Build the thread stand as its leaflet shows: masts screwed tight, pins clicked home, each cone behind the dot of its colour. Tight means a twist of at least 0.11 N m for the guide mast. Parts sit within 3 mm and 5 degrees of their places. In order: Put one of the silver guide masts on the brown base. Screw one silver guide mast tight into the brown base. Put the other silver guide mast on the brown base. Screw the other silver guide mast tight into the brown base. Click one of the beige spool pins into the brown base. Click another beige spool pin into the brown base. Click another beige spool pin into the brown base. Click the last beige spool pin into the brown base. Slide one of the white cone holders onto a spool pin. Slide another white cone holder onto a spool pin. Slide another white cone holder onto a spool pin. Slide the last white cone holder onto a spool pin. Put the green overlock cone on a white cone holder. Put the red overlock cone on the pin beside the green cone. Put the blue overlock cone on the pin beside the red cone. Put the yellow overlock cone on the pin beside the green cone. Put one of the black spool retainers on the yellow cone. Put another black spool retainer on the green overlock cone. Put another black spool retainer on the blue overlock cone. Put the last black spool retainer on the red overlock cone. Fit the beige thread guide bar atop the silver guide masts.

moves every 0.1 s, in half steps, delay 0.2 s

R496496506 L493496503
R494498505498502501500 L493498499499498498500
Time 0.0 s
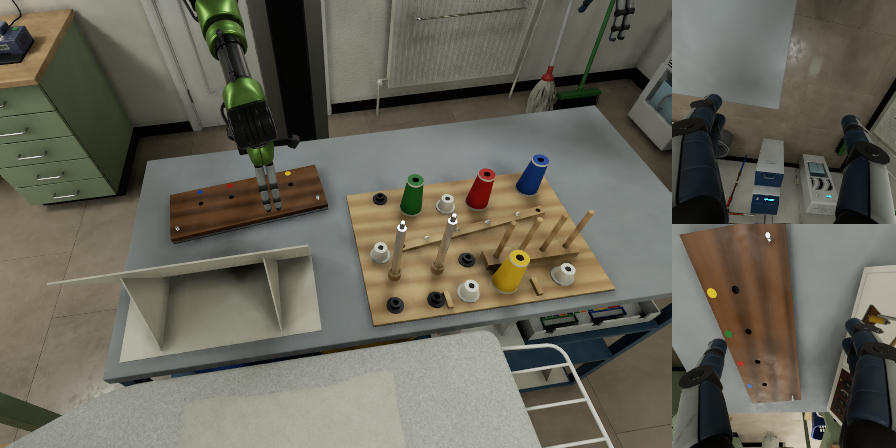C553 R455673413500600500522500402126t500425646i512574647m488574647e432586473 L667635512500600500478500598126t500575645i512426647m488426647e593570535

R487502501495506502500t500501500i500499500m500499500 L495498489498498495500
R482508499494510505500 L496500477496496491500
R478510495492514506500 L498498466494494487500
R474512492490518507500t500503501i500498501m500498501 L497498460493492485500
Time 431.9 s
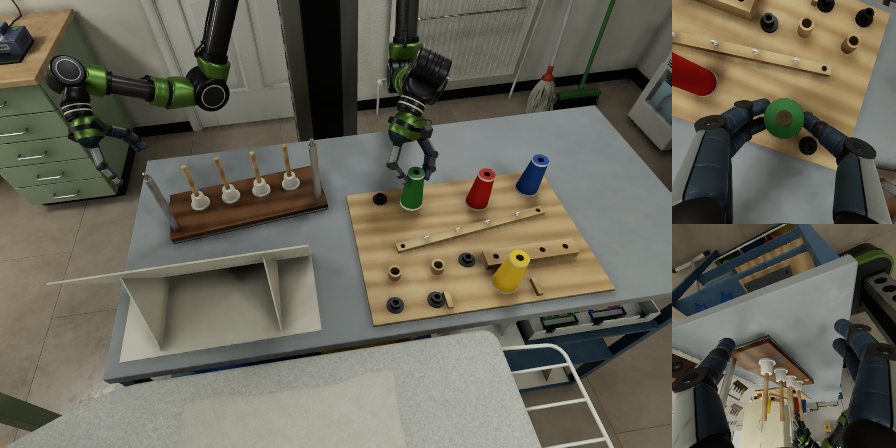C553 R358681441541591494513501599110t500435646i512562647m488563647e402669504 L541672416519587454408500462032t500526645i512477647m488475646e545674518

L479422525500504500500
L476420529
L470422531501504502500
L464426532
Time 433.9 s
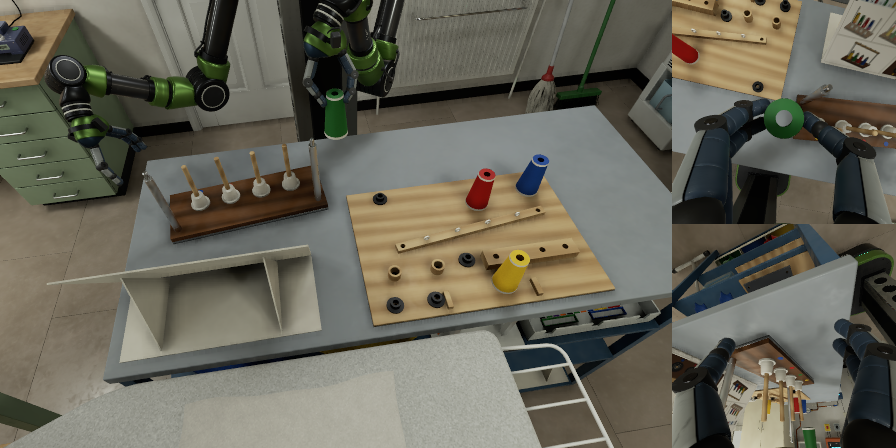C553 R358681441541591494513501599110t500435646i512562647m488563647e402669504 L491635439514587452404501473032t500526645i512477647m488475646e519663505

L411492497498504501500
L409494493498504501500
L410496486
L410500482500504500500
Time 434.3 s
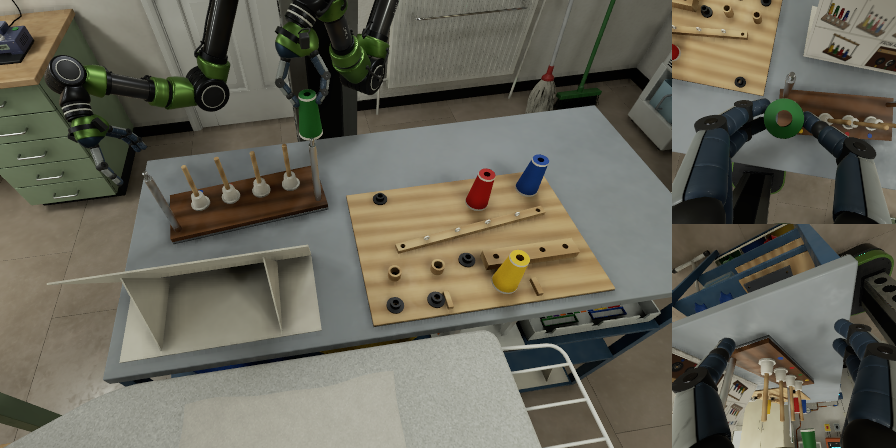C553 R358681441541591494513501599110t500435646i512562647m488563647e402669504 L474635438512587452403500476032t500526645i512477647m488475646e511660505

L414500480
L417498483
L424500484
L434502486
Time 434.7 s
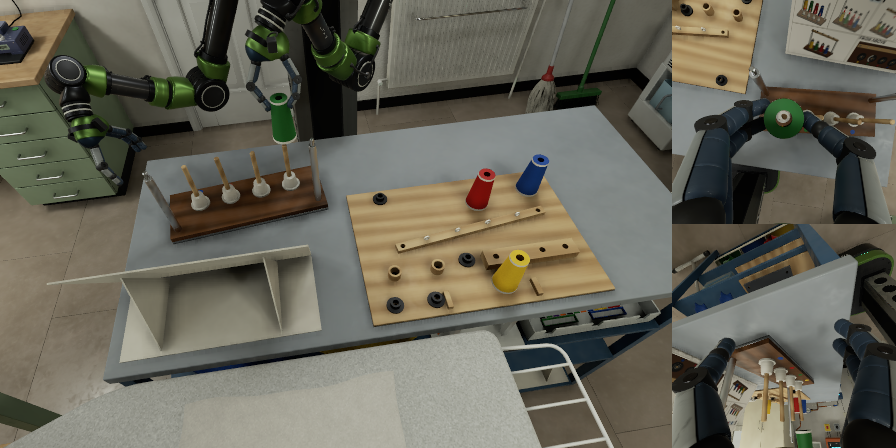C553 R358681441541591494513501599110t500435646i512562647m488563647e402669504 L461635435512587452403501477032t500526645i512477647m488475646e504656504

L445506486t500488497i500511496m500511497
L453506488
L461508491
L469508494
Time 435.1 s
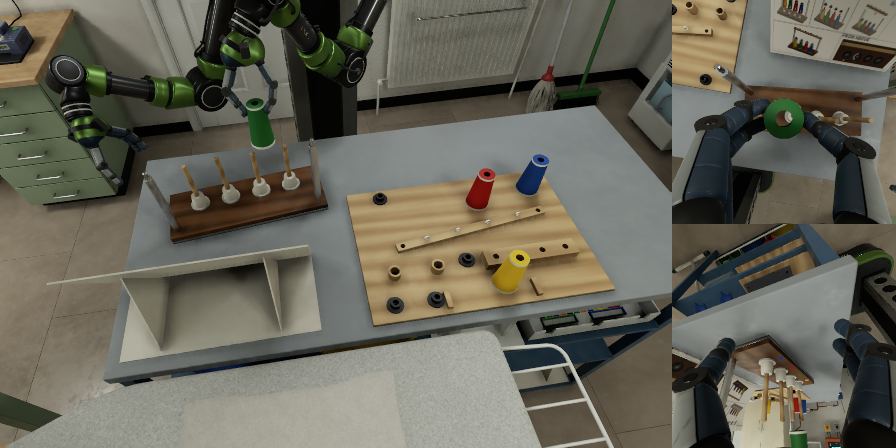C553 R358681441541591494513501599110t500435646i512562647m488563647e402669504 L450636432512587452403501477032t500526645i512478646m488475646e499653503

L481506498
L491504500
L498502501
hold
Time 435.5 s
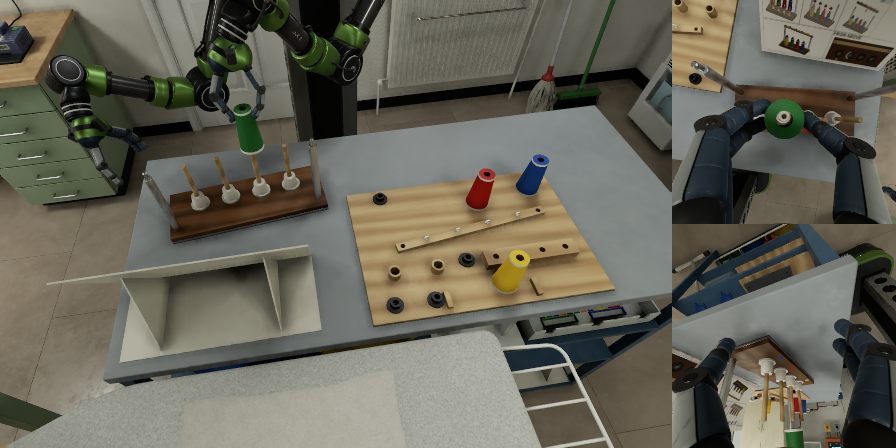C553 R358681441541591494513501599110t500435646i512562647m488563647e402669504 L445637431512587452403501477032t500526645i512478646m488475646e497652503

hold
hold
L502510504
L501524502503502501500
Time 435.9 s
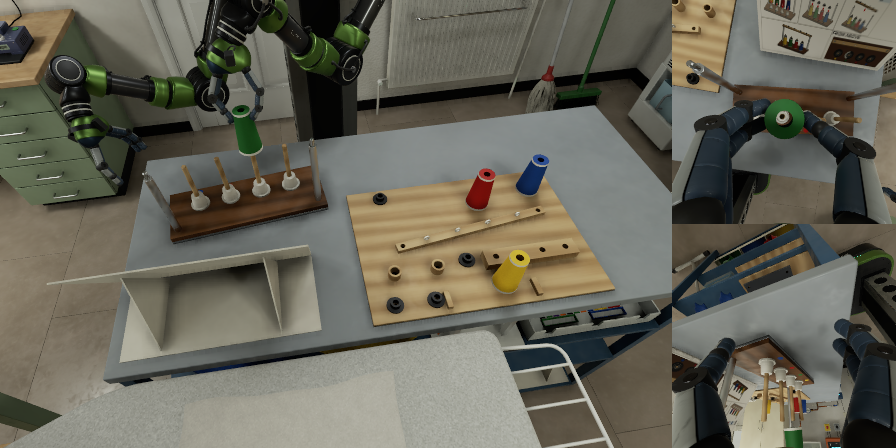C553 R358681441541591494513501599110t500435646i512562647m488563647e402669504 L444638430512587452403500477032t500526645i512478646m488475646e498652503

L501538502505500502500
L500548500507500501500
L501554502
L499556503
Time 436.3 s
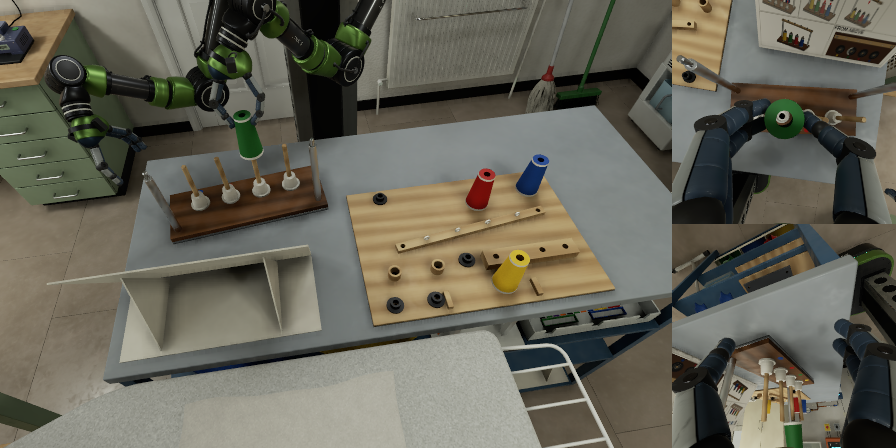C553 R358681441541591494513501599110t500435646i512562647m488563647e402669504 L444643430511588454403500478032t500526645i512478646m488475646e499654504

L500556504
L500558504
L502556504
L501556502
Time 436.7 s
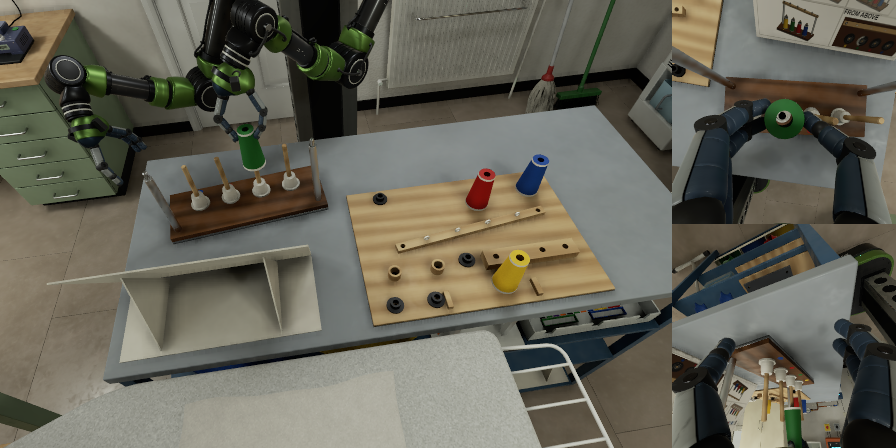C553 R358681441541591494513501599110t500435646i512562647m488563647e402669504 L444654430511589455403501478032t500526645i512478646m488475646e502657507

L501556502
L502556504
L502548504
L502540504
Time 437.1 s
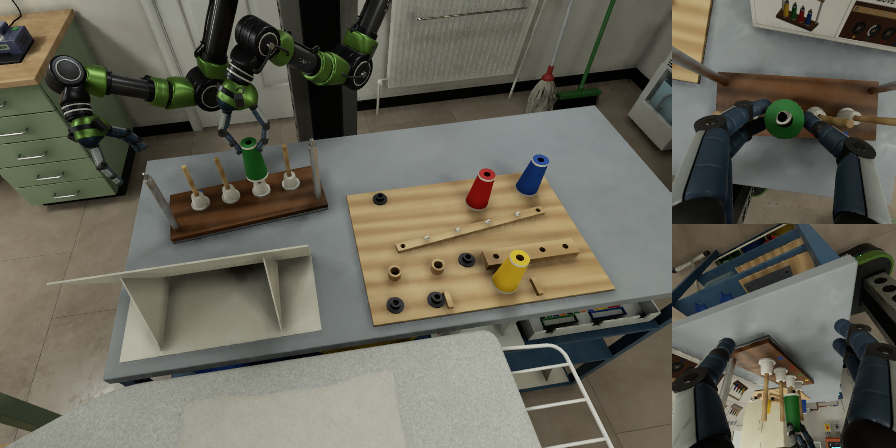C553 R358681441541591494513501599110t500435646i512562647m488563647e402669504 L444664430511589455403501478032t500526645i512478646m488475646e506661510

L501532502
L501532502
L501530502
L501526502
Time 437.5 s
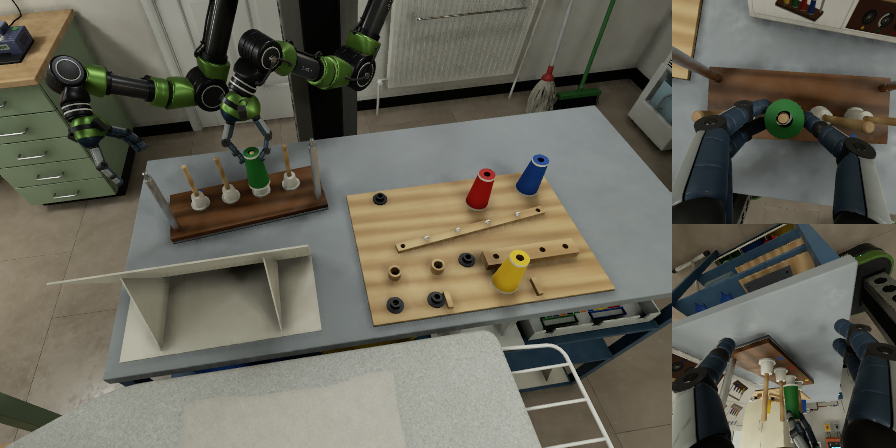C553 R358681441541591494513501599110t500435646i512562647m488563647e402669504 L444669430511589455403501478032t500526645i512478646m488475646e508663513

L499520503
L502516504
L502512504
L501508502
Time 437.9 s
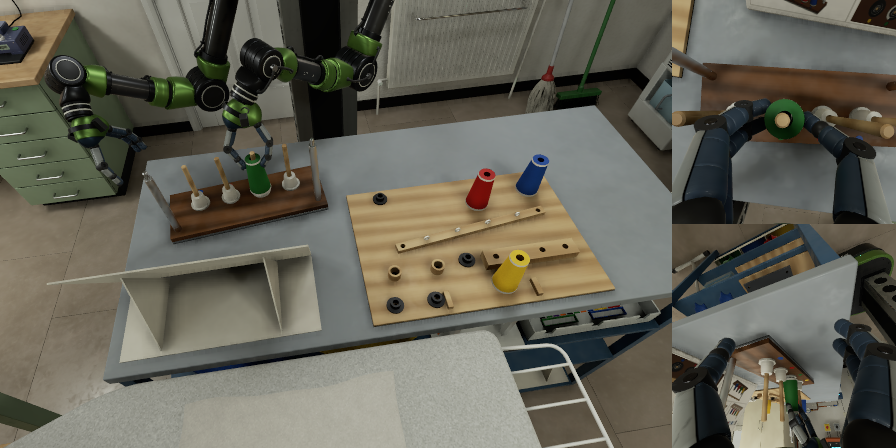C553 R358681441541591494513501599110t500435646i512562647m488563647e402669504 L443674430511589455403501478032t500526645i512478646m488475646e509664514

L501504502
hold
hold
L502500504
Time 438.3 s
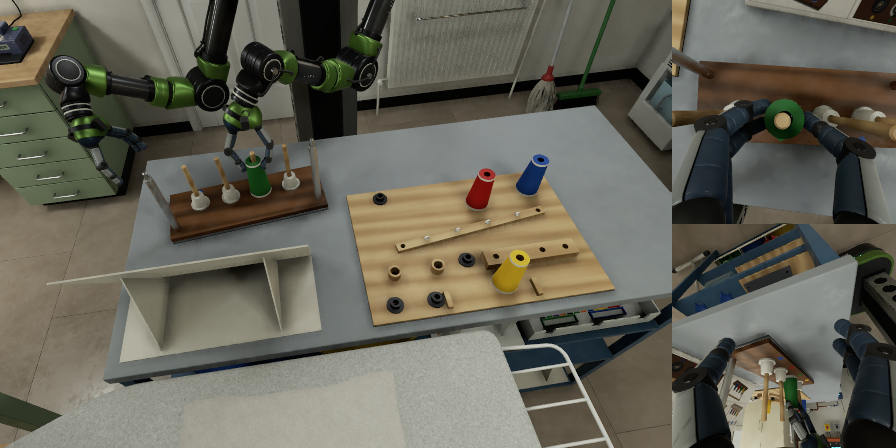C553 R358681441541591494513501599110t500435646i512562647m488563647e402669504 L443675430511589455403501478032t500526645i512478646m488475646e509664514

L502502504t500490498i500507498m500508498
Lt500497499i500502499m500503499
Lt500501500i500499500m500499500
Lt500502500i500498500m500498500
L501502502t500503500i500497500m500497500
Lt500504500i500496500m500496500
Lt500507500i500491500m500494500
Lt500504500i500493500
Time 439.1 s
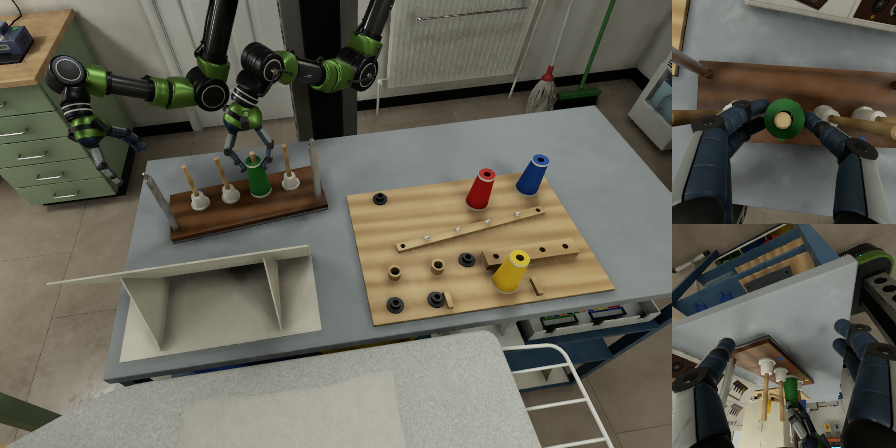C553 R358681441541591494513501599110t500435646i512562647m488563647e402669504 L443676430511589455403501478038t500529645i512475646m488473646e509664514

hold
hold
hold
hold
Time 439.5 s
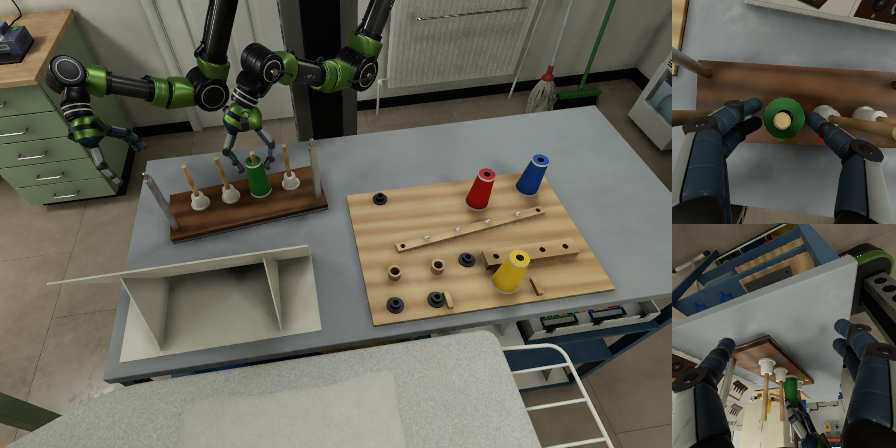C553 R358681441541591494513501599110t500435646i512562647m488563647e402669504 L443676430511589455403501478049t500534645i512467646m488467646e509664514

L502492504t500502500i500498500m500498500
L502484504t500503500i500497500m500497500
L502466505m500497500
L501452506
L502448508
L504450509
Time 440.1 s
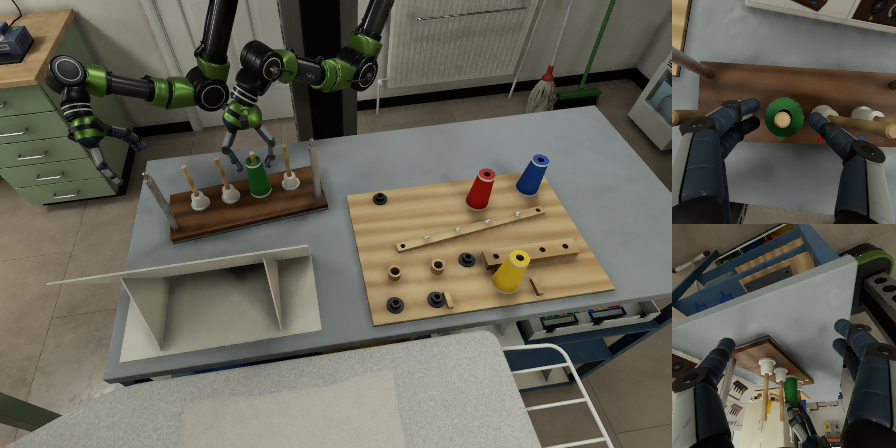C553 R358681441541591494513501599110t500435646i512562647m488563647e402669504 L443671430511589455403501478054t500536645i512465646m488465646e508664513

L506448508497500499500
L510440508496500500500
L516434510496500500500
L526432513496498500500t500501500i500499500m500499500
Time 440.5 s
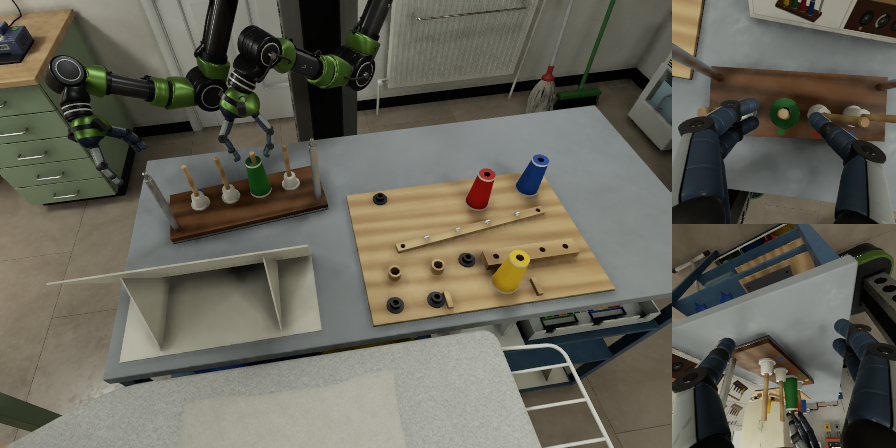C553 R358681441541591494513501599110t500435646i512562647m488563647e402669504 L444664431511588454402501478055t500536645i512465646m488464646e506662512

L546442519496496500500
L568458524497494499500t500502500i500498500m500498500
L594476527497492499500m500499500
L609486527500492500500m500498500
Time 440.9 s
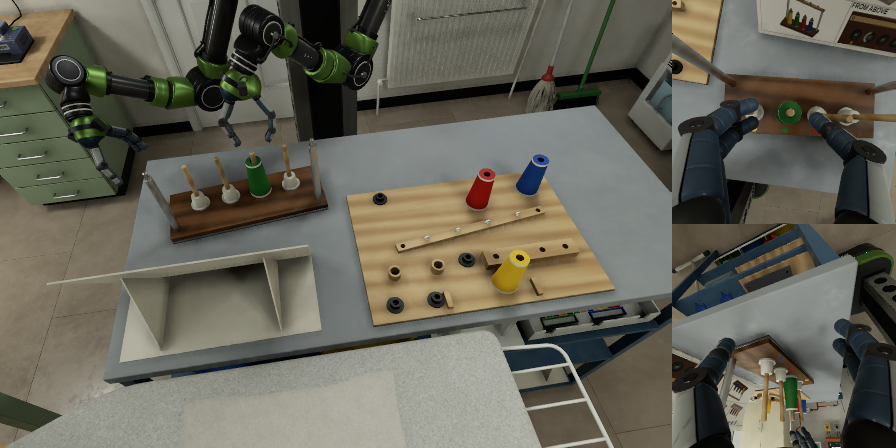C553 R358681441541591494513501599110t500435646i512562647m488563647e402669504 L448654433511587452403500477056t500537645i512464646m488464646e507662511

L621492528500490500500m500499500
L621494528500490500500t500501500i500499500m500498500
L620496531499488498500m500499500
L618498532501488497500t500502500i500498500m500499500
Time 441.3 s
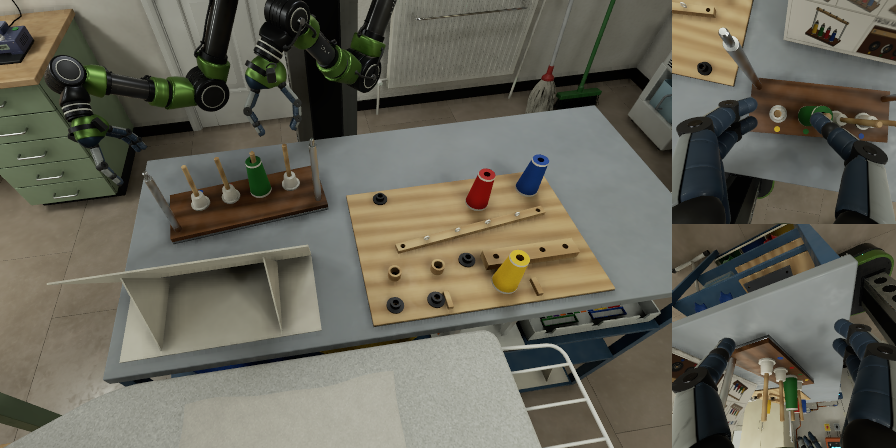C553 R358681441541591494513501599110t500435646i512562647m488563647e402669504 L466651438513587452404499472058t500538645i512463646m488463646e515667515

L618498532501490497500
L620498527502490499500m500499500
L619498510500490500500
L618500493500490500500i500499500m500499500
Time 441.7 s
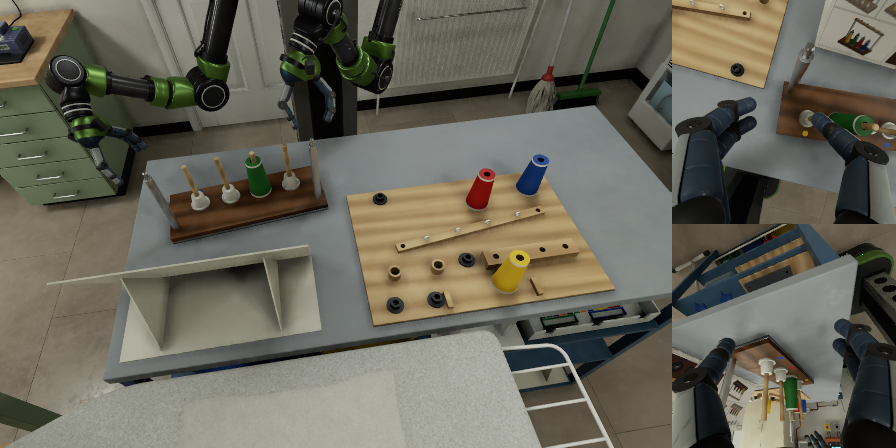C553 R358681441541591494513501599110t500435646i512562647m488563647e402669504 L486651443516587453406500467061t500540645i512461646m488462646e524671519

L617502482500490500500
L616502475501492497500t500501500m500499500
L617504473501492497500
L619506472499492498500i500499500m500499500
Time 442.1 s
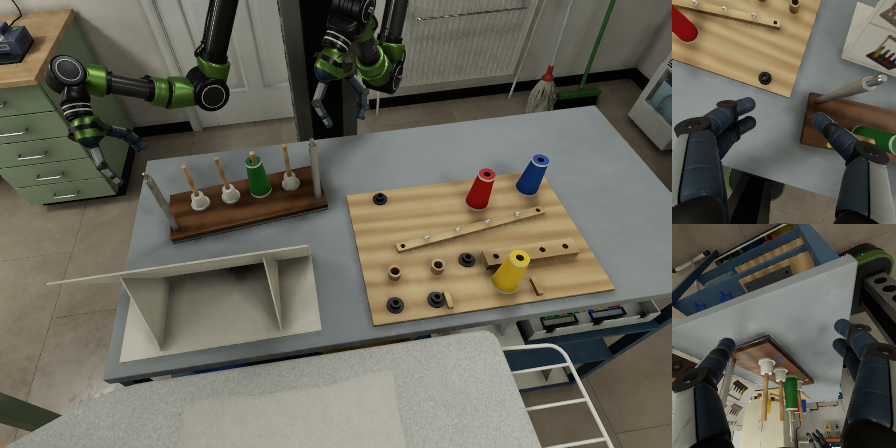C553 R358681441541591494513501599110t500435646i512562647m488563647e402669504 L505651442518587454408499462062t500540645i512461646m488461646e532673520

L619508472500492500500
L620506474500492500500t500501500m500499500
L619506472500492500500
L617508473499490498500
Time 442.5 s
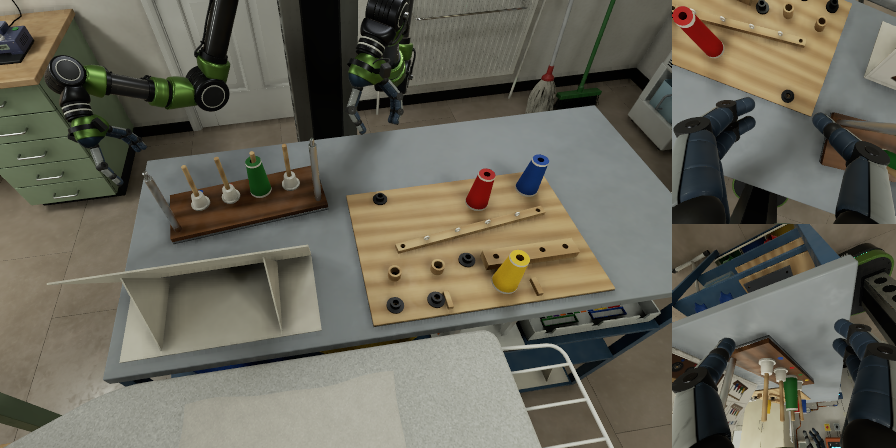C553 R358681441541591494513501599110t500435646i512562647m488563647e402669504 L524652437521587455409500458063t500541645i512460646m488460646e540674519

L617510473499490498500
L617510473499492498500i500499500m500499500
L616514471500492500500
L613522468500492500500
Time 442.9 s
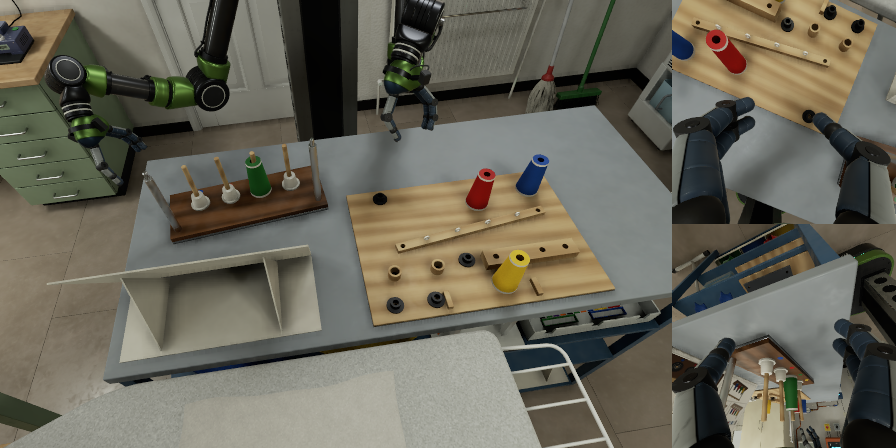C553 R358681441541591494513501599110t500435646i512562647m488563647e402669504 L544654432523587456412500453064t500541645i512460646m488460646e546673518

L610528467500492500500
L609532468499492498500
L606534467497492499500
L600538468
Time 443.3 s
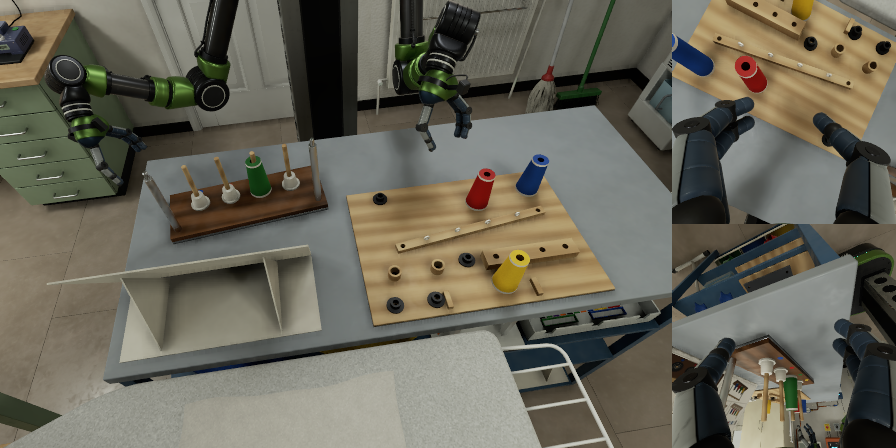C553 R358681441541591494513501599110t500435646i512562647m488563647e402669504 L565658426525587458414500449065t500541645i512460646m488459646e553672516

L584544473500494500500
L567550478500496500500
L546554486
L531558490
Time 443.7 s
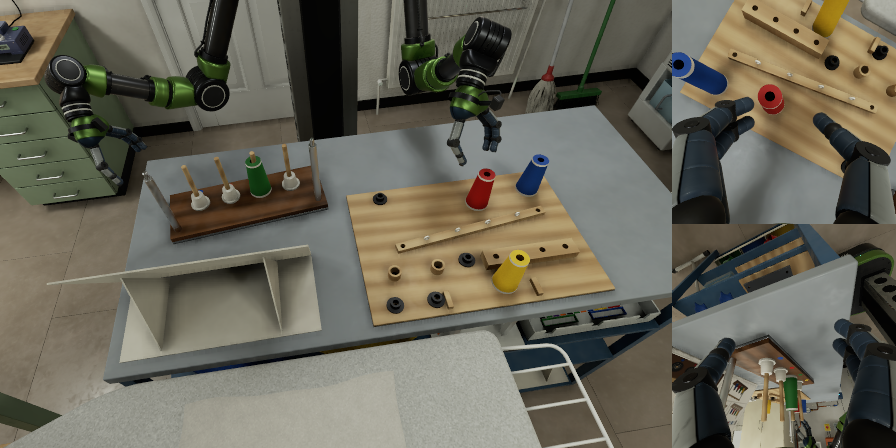C553 R358681441541591494513501599110t500435646i512562647m488563647e402669504 L578664421526587458415500447065t500541645i512460646m488459646e557672516

L517554494
L512548497
L505538498
L504532500
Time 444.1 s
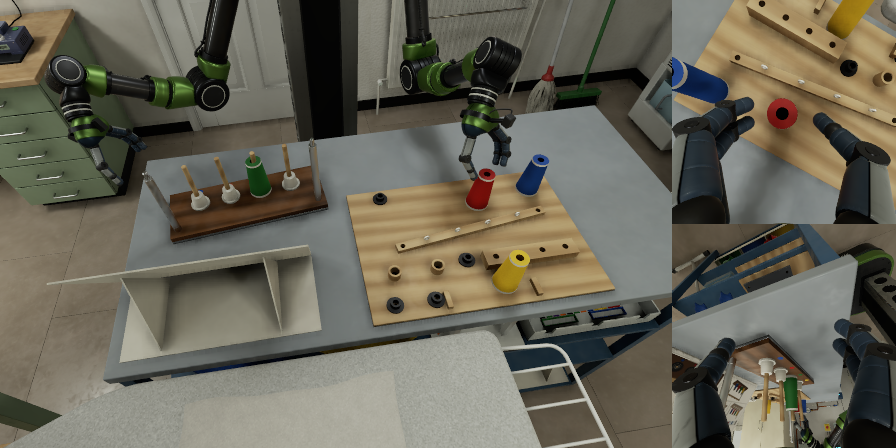C553 R358681441541591494513501599110t500435646i512562647m488563647e402669504 L584674419527587459416500446065t500541645i512460646m488459646e557673519

L501522502
L501514502
hold
hold
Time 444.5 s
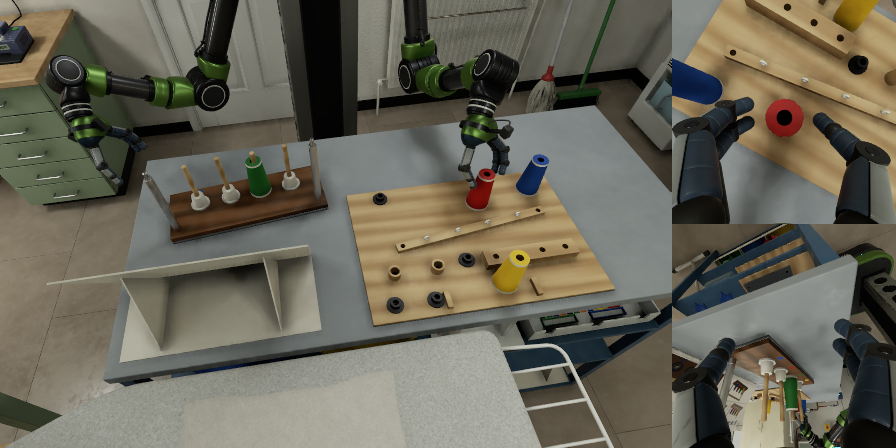C553 R358681441541591494513501599110t500435646i512562647m488563647e402669504 L584679419527587458416500446065t500541645i512460646m488459646e556674521

hold
L502500504t500496500i500504500m500504500
Lt500495500i500505500m500505500
L502500505t500495500
Lt500495500i500505500m500505500
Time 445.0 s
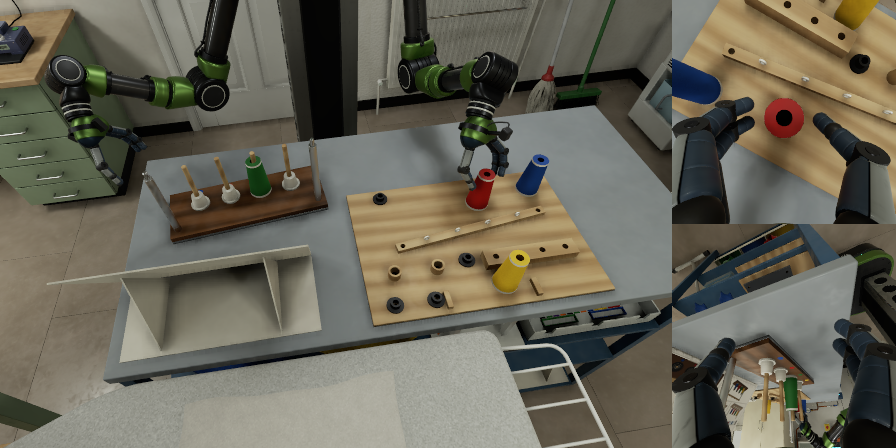C553 R358681441541591494513501599110t500435646i512562647m488563647e402669504 L584680419527587458416500446060t500539645i512462646m488462646e556674521

Lt500495500i500505500m500505500
Lt500495500i500505500m500505500
Lt500495500i500505500m500505500
Lt500495500i500505500m500504500
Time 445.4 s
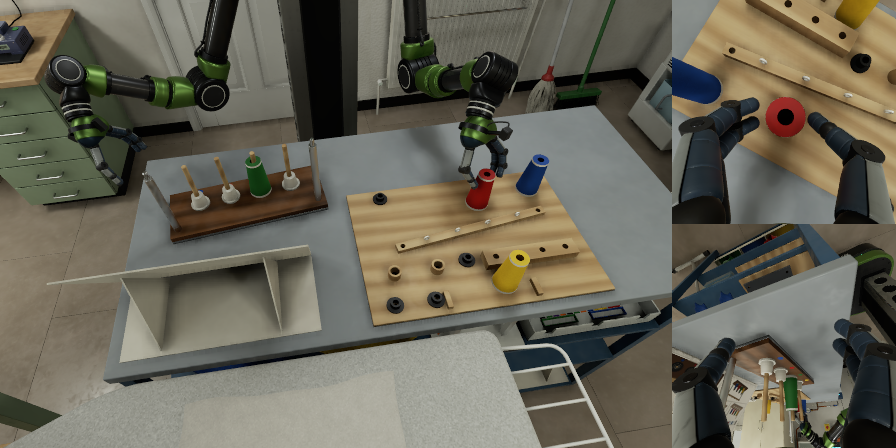C553 R358681441541591494513501599110t500435646i512562647m488563647e402669504 L584680419527587458416500446050t500534645i512467646m488467646e556674522

Lt500496500i500505500m500504500
Lt500496500i500505500m500504500
Lt500496500i500504500m500504500
Lt500501500i500504500m500504500
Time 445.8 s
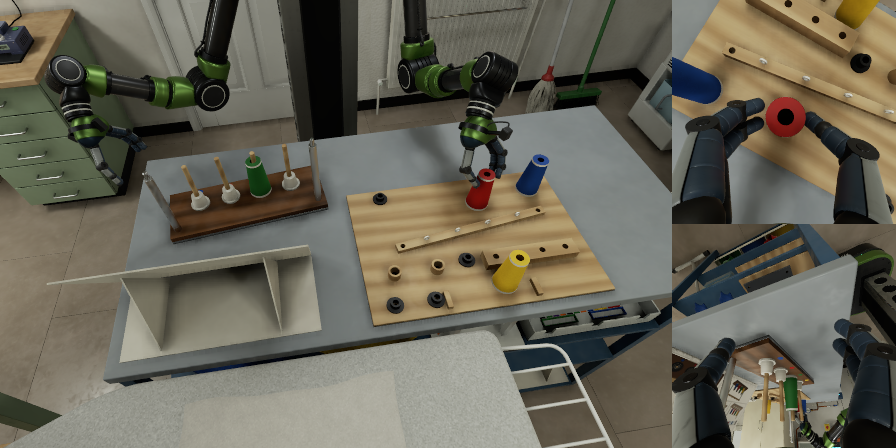C553 R358681441541591494513501599110t500435646i512562647m488563647e402669504 L584680419527587458416500446039t500528645i512473646m488472646e556674522

Li500504500m500504500
Li500499500m500504500
Lm500504500
Lt500497500i500502500m500501500
